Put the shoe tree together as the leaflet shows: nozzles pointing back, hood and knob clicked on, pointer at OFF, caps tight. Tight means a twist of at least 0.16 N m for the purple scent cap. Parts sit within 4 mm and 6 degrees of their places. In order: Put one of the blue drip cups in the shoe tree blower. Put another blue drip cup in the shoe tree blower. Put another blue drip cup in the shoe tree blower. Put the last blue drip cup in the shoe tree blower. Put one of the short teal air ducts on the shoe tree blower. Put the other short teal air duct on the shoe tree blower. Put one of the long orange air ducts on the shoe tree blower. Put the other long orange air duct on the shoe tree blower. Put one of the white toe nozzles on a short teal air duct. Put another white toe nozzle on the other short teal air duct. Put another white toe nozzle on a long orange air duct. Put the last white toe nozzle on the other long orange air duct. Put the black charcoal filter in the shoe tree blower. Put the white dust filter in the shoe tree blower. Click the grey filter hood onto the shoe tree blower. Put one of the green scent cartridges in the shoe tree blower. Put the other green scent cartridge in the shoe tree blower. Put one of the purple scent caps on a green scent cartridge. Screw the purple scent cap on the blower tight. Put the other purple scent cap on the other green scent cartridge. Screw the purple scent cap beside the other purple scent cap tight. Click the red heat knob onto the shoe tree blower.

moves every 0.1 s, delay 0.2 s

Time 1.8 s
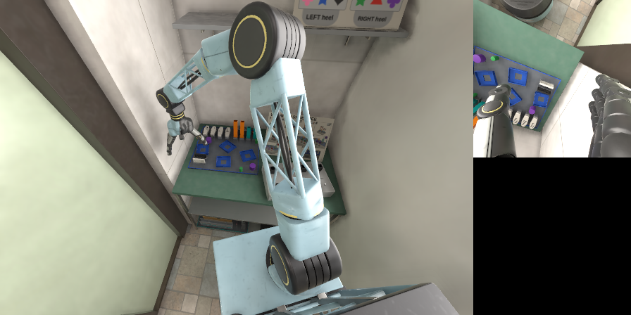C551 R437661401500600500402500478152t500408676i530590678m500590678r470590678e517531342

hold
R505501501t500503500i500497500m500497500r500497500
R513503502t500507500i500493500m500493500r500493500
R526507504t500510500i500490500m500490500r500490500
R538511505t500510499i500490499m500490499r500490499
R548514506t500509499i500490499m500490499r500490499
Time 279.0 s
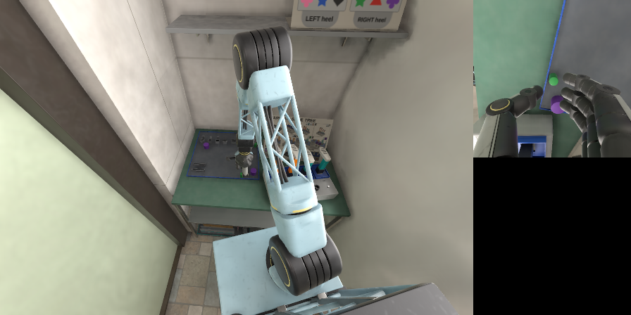C551 R511720401499600503488497599033t500471675i530528678m500527678r470527678e515544356

hold
hold
hold
hold
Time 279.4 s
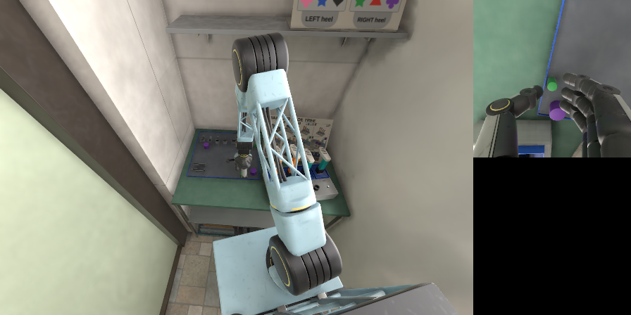C551 R511722401499600504488496599033t500471675i530528678m500527678r470527678e515545357

hold
R499500501
R498502501500501500500
R497504501
R498506500
R499506500
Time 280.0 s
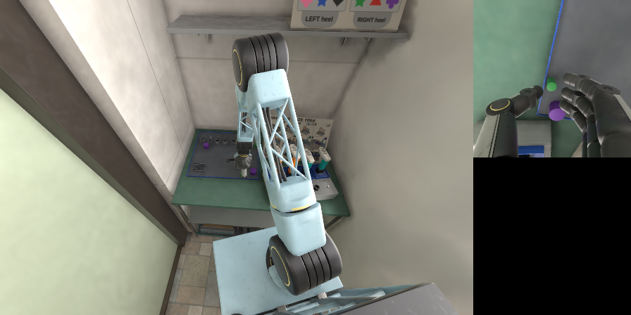C551 R511723401499600504488496599033t500471675i530528678m500527678r470527678e515546358

R500506499
R500506500
R500506500
R500506500
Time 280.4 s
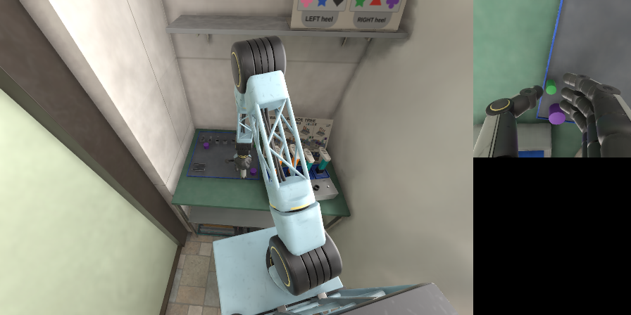C551 R510725401499600504489496599033t500471675i530528678m500527678r470527678e514548359

R500504499
hold
hold
R500500500
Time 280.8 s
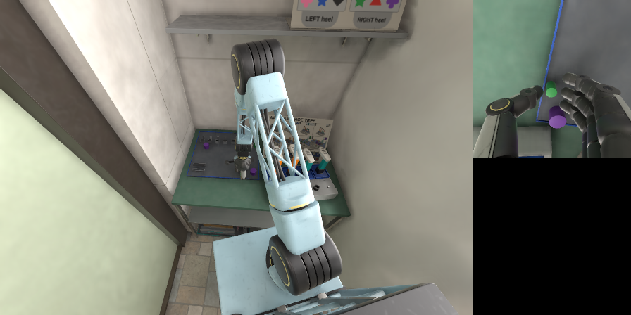C551 R510727401499600504489496599033t500471675i530528678m500527678r470527678e514549360

hold
Rt500509500m500493501
hold
Rm500493500
Rm500493499
Rm500494499
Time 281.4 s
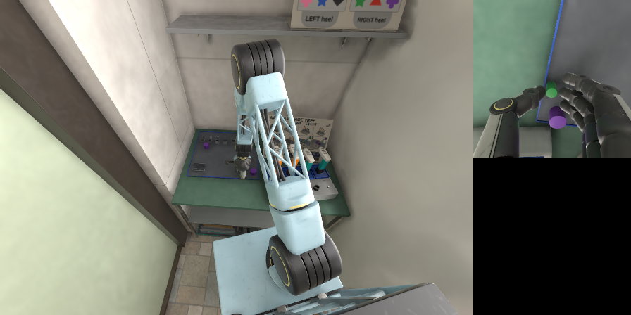C551 R510727401499600504489496599020t500478676i530528678m500521679r470527678e514549360

Rt500502500m500491498
Rt500504500m500490498
Rt500505500
Rt500507499m500489497
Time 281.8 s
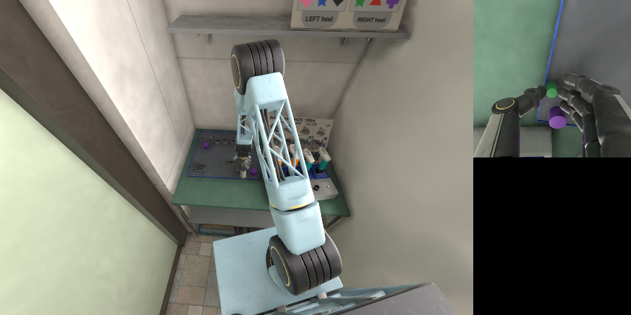C551 R510727401499600504489496599018t500477676i530528678m500518679r470527678e514549360

Rt500509498m500488496
Rt500510497
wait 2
R501490501
R501477501
R501459501
R500446501
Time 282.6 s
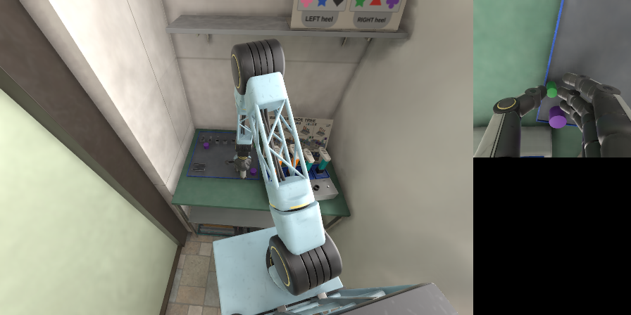C551 R511725401499600504489496599017t500479677i530528678m500519679r470527678e515546357

R499437502e496460454
R499433500500500499500e498460450
R501432496e504461448
R507433492e512463447
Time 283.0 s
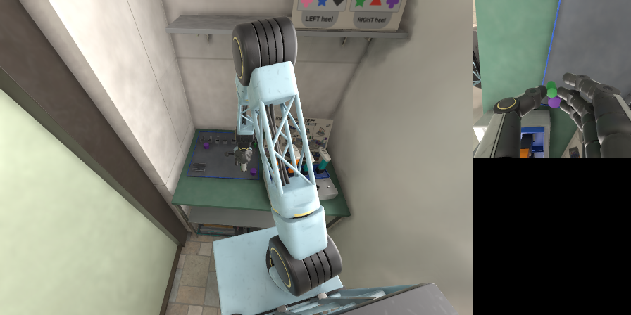C551 R510703402499600505489495599017t500479677i530528678m500519679r470527678e515530341

R519439484e519466448
R531448475e526469450
R543464466499500500500e530474455
R551477461
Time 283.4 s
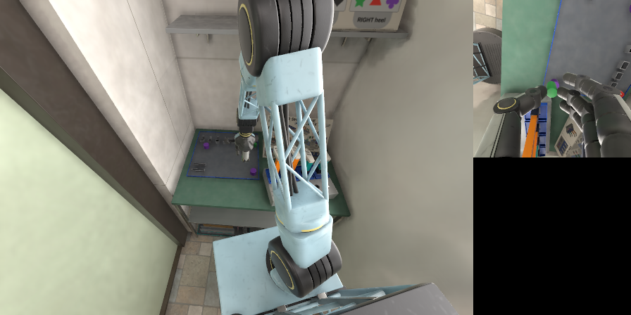C551 R513680399499600505488495599017t500479677i530528678m500519679r470527678e520519325

R556488460
R558493460
R561496464
R563497471
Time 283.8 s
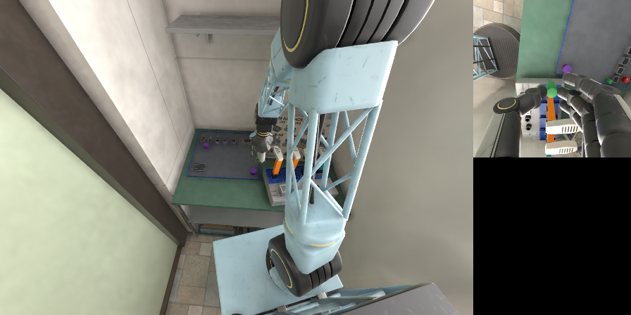C551 R535669382499600505488495599017t500479677i530528678m500519679r470527678e535509304

R565502478
R566507484499499499500
R567511491
R567512496
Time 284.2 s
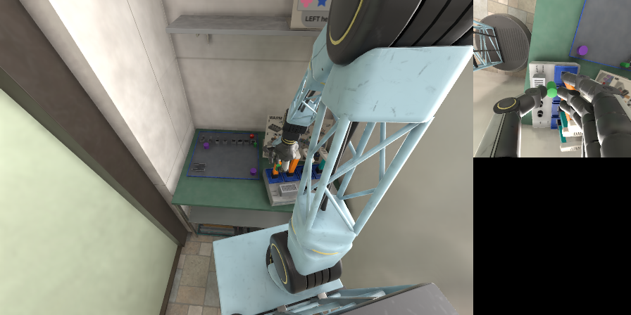C551 R560668371498600505488495599017t500479677i530528678m500519679r470527678e544507301

R564517498
R559524498
R549537500
R540547502
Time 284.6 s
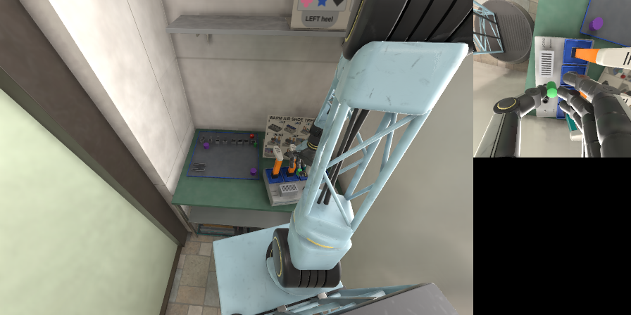C551 R586674369498600504487495599017t500479677i530528678m500519679r470527678e552511312

R527553501
R516552499
R507544499
R502533500
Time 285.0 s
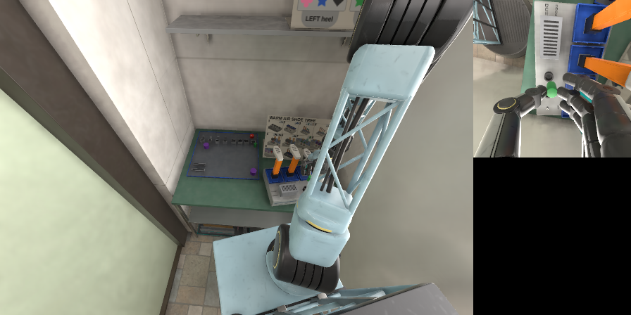C551 R601693369499600504487496599017t500479677i530528678m500519679r470527678e567522330

R499519500
hold
hold
hold
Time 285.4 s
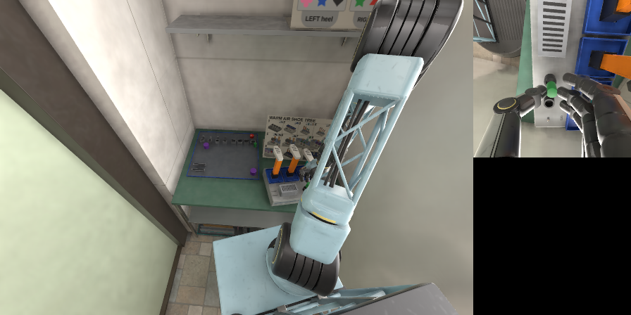C551 R602705369499600504488496599017t500479677i530528678m500519679r470527678e574527336

hold
R499503499
R497506498
hold
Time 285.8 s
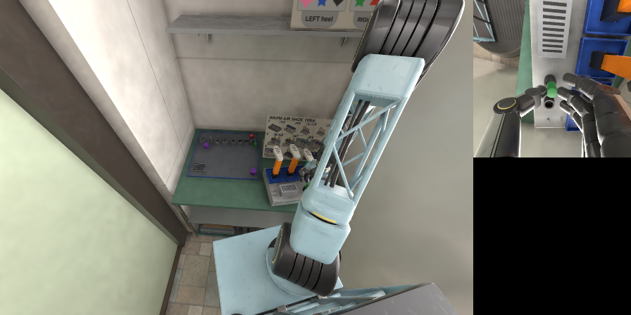C551 R602705369499600504487496599017t500479677i530528678m500519679r470527678e574527336

hold
R500500500
hold
hold
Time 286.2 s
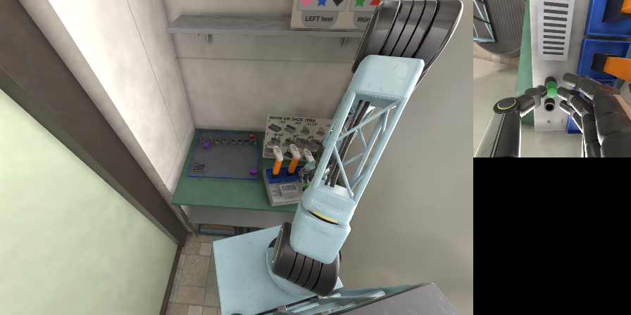C551 R601706368499600504487496599017t500479677i530528678m500519679r470527678e575528337

hold
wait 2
R501500500
R502502500
R502505500
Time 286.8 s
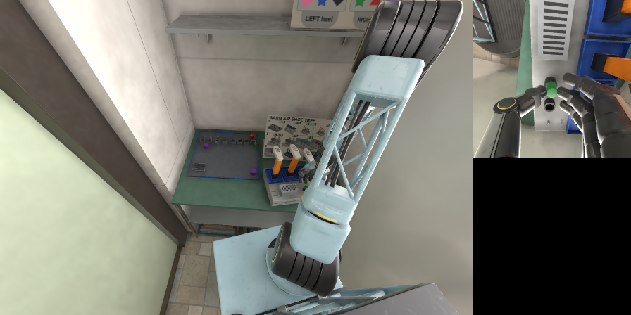C551 R601706368499600504487496599017t500479677i530528678m500519679r470527678e575528337

R501506500
R500506500
R500506500
R500507500
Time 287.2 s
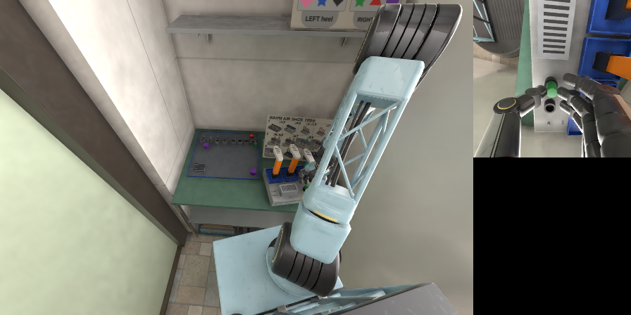C551 R602708368499600504487496599017t500479677i530528678m500519679r470527678e577530338

R500507500
R500506500
R500506501
R500506501
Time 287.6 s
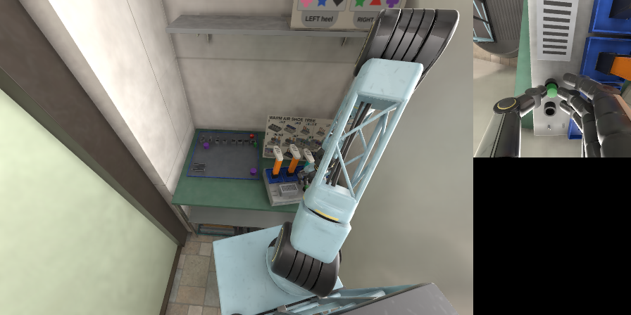C551 R602711368499600504487496599017t500479677i530528678m500519679r470527678e579531340

R500505501t500501499m500497498
R500500500t500501498m500496497
Rt500502497m500495497
Rt500504497m500492497
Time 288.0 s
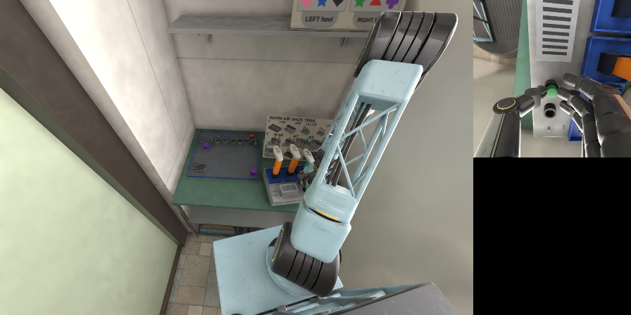C551 R602712368499600504487496599017t500478677i530528678m500519679r470527678e580532341

Rt500506497m500491497
Rt500507498m500490497
R500500500
Rt500501501m500499500
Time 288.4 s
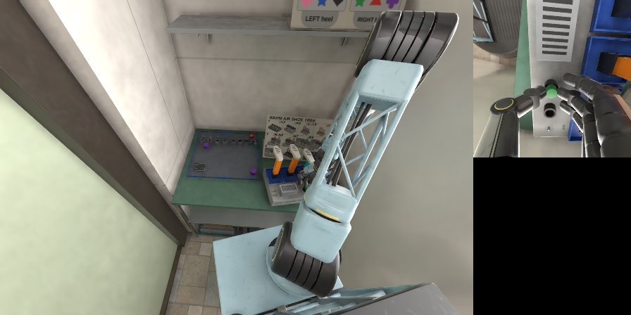C551 R602712368499600504487496599017t500478675i530528678m500518678r470527678e580532340

Rt500499500m500499500
R501500500i500501500m500501500r500501500
Rt500499499
Ri500502500m500501499r500502500
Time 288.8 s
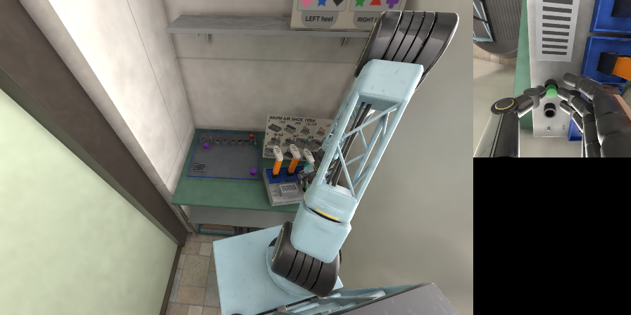C551 R602712368499600504487496599020t500476676i530528678m500519678r470528678e580532340

Rt500499500i500502500m500501500r500502500
Rt500498500i500502500m500502500r500502500
Ri500501500r500501500
Rt500497500i500499500m500503500r500499500
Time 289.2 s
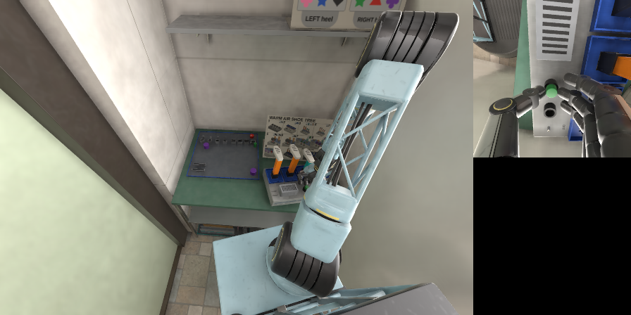C551 R602712368499600504487496599022t500475675i530530678m500521678r470530678e580532340

Rt500497500m500506500
R500496500t500497500i500498500r500498500
R500487501i500498500r500498500
R499474501
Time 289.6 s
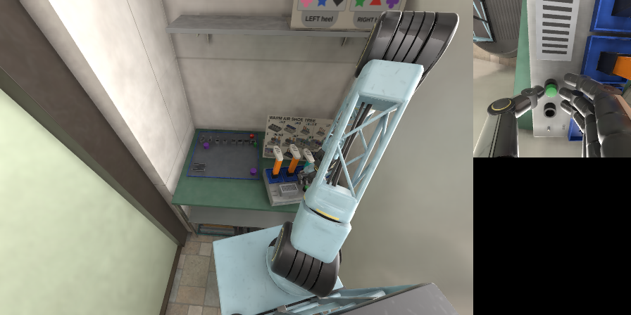C551 R602712368499600504487496599030t500472675i530529678m500526678r470529678e580532340

R498459501t500499500
R499447500
R501438501
R502434501499498501500
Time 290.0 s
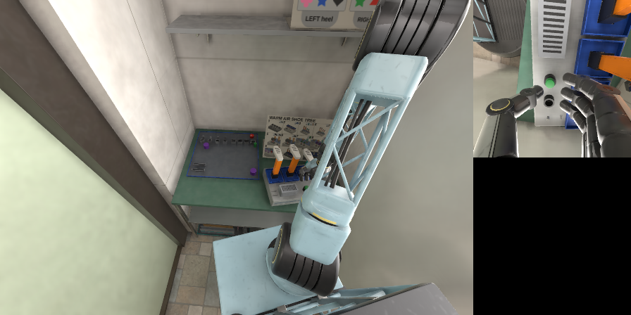C551 R602697369499600505487495599033t500471675i530528678m500527678r470527678e569522330

R501433502499494501500
R497435504499488501500
R486442513499480501500
R474452525498474502500
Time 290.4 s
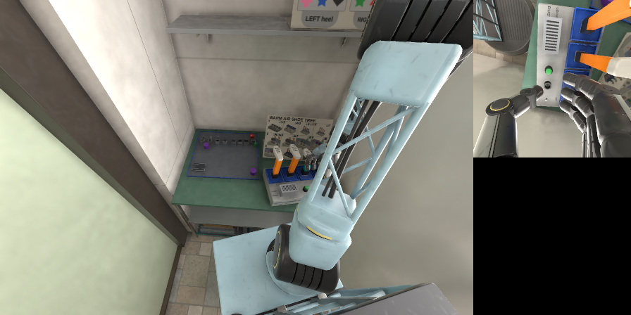C551 R601670369498600505479495598033t500471675i530528678m500527678r470527678e557511310

R460470536498470502500
R451487544498469502500
R446500547498468502500
R447506549498468502500
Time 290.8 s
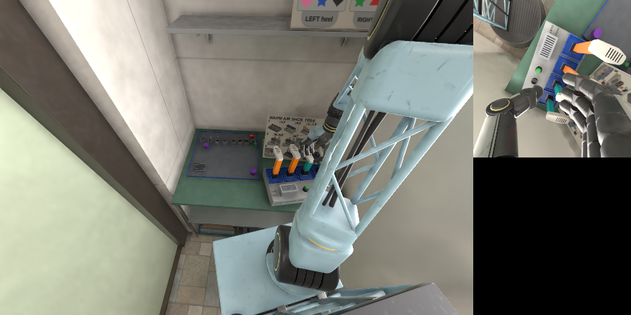C551 R587656382495600502444496583033t500471675i530528678m500527678r470527678e553509305

R450509549498469503500
R454511550498469503500
R457512551498469502500
R459513553499469501500e491523546
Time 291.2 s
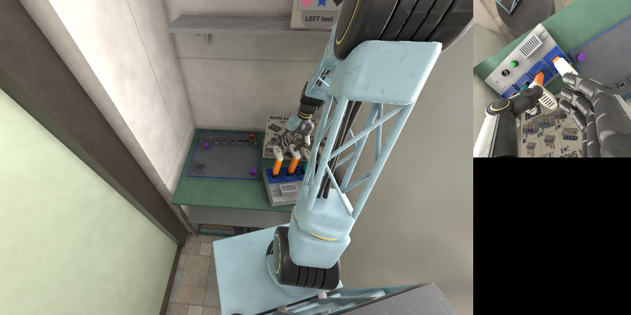C551 R567659402493600495414496551033t500471675i530528678m500527678r470527678e551514320

R463514554499469501500
R468516555498469501500
R474517557498469501500
R476517559498469501500
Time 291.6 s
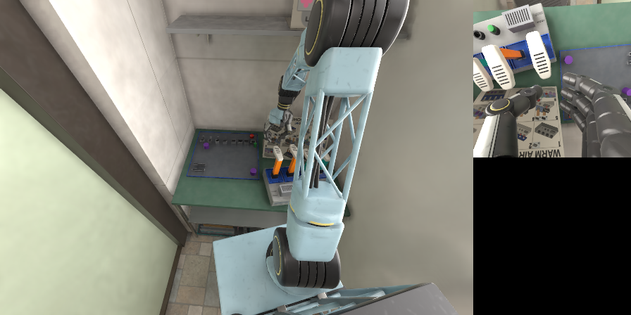C551 R552665423495599489401496509033t500471675i530528678m500527678r470527678e548525340

R477519559499469500500
R479522559499469500500
R482527557499470499500
R484532553499471499500
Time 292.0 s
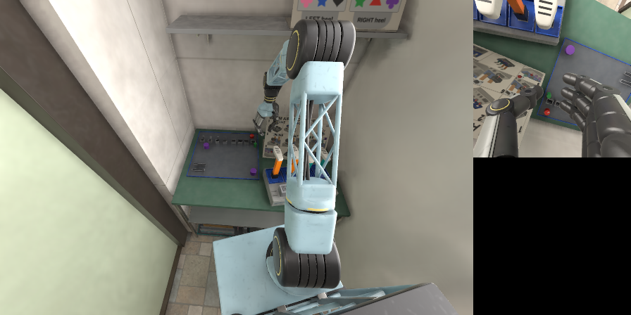C551 R543672447501599484406495466033t500471675i530528678m500527678r470527678e547543360

R486542546500473499500e489554539
R490552538500477499500e489554534
R494560525501484499500
R496563514501490499500
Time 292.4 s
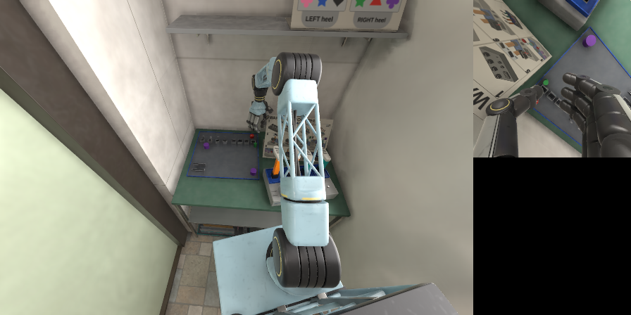C551 R538688466508598483425494434033t500471675i530528678m500527678r470527678e543565377

R500560504
R502554501
R503543500
R501531499
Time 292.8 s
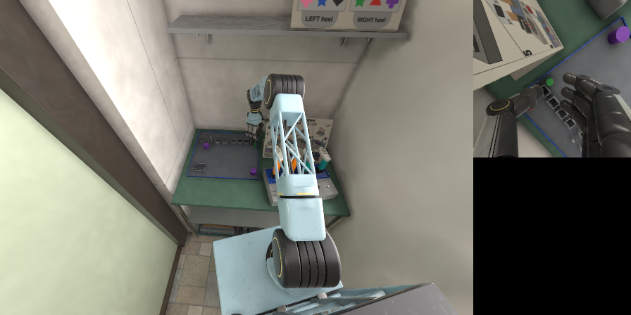C551 R537712470510598483432495427033t500471675i530528678m500527678r470527678e542582384

R500516499
hold
hold
R500500500
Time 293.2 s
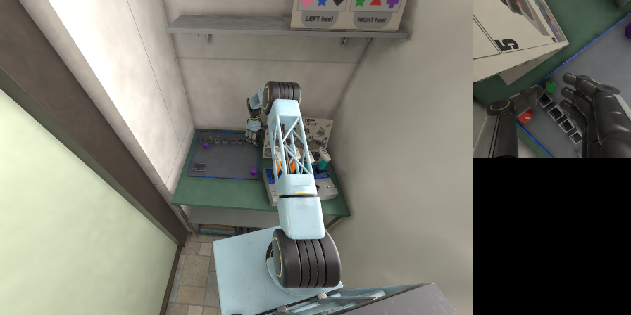C551 R537721470510598484431495428033t500471675i530528678m500527678r470527678e542586386

hold
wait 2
R500501500
R500504500
R499506500501500501500
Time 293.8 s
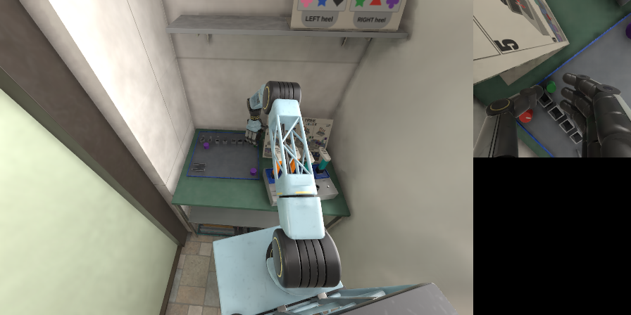C551 R537721470510598484431496428033t500471675i530528678m500527678r470527678e542586386

R499507500
R500507500
R500507500
R500506500
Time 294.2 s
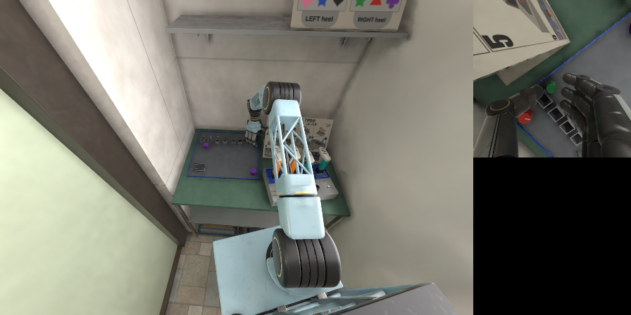C551 R537723470509598485431496428033t500471675i530528678m500527678r470527678e542588387

R501505500
R501505500
R501506500
R500506499
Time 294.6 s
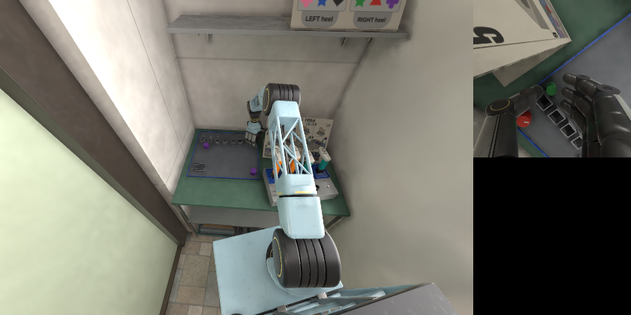C551 R537726470509598485431496428033t500471675i530528678m500527678r470527678e542589387

R500505499
hold
R500501500
hold
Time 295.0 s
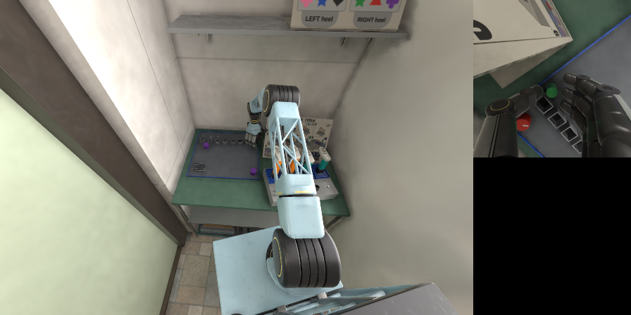C551 R537728470509598485431496428033t500471675i530528678m500527678r470527678e542591388

hold
Rt500509500m500493500
hold
Rm500492500
Rm500494499
Rm500494499
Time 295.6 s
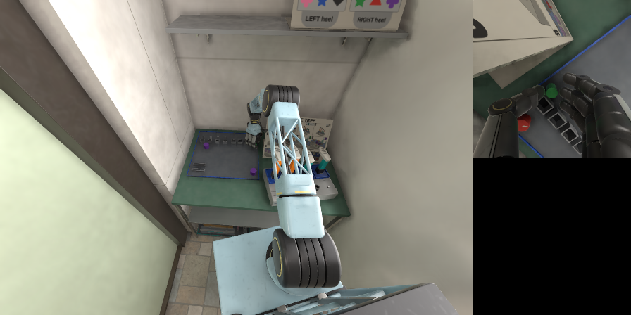C551 R537728470509598485431496428021t500477675i530528678m500522678r470527678e542591388

Rt500503501m500492499
Rt500504500
Rt500506500m500492499
Rt500507499m500490498
